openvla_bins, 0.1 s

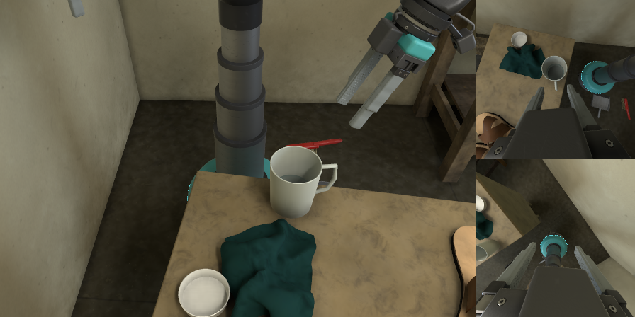R -278 -254 656, 0 69 72, -68 -52 51, 80. L 172 -77 629, -41 68 60, -17 -71 69, 47. Camera 1473, 0 -69 -72

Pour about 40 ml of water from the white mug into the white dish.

128 128 128 128 128 128 255 128 128 128 128 128 128 150
